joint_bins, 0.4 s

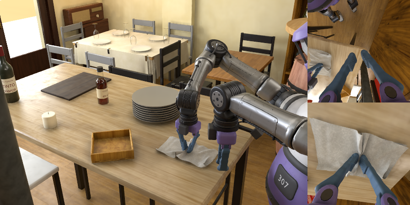R joints -54 136 56 112 111 -75 12, 442 -227 19, 0 0 -100, -71 70 0, 3. L joints 127 21 -101 94 -56 91 -125, 428 67 163, 0 0 -100, 26 97 0, 14. Torso joints 282. Camera 738 739 711, -16 -88 -44, -98 19 -3

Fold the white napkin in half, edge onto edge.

147 128 136 112 149 103 112 13 128 128 128 128 128 128 128 36 128
